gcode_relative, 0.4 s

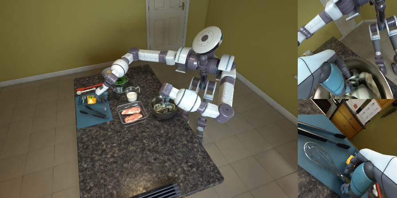R 647 -759 29, -18 -18 -97, 71 -70 0, 33, tips 22 31 153, 30 85 155, 5 85 154. L 524 -177 96, 0 1 -100, 85 53 1, 16, tips 21 -38 154, 30 -72 155, 6 -78 154. Camera 1636 254 1156, -67 -36 -65, -45 89 -3

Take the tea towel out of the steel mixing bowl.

T1 G91 G1 X0.0 Y0.0 Z0.0 A0.0 B0.0 C0.0 S34.0
T1 M100 (index) -1.0 -0.3 0.0
T2 G91 G1 X0.0 Y0.0 Z0.0 A0.0 B0.0 C0.0 S0.0
T2 M100 (thumb) -0.4 -6.2 0.2
T2 M100 (index) 0.1 8.3 -0.6
T2 M100 (middle) 0.0 6.0 0.0
